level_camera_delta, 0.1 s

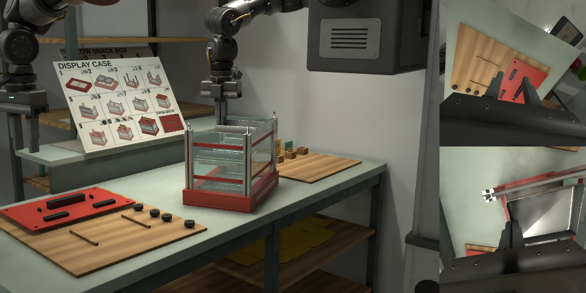R 5 259 1470, 0 100 0, 93 -1 -36, 2. L -416 238 1071, 0 100 0, -85 0 53, 40. Base. Camera 454, 0 22 98, 100 0 0

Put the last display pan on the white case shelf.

R500517500500500500498 L500500500 B500500500
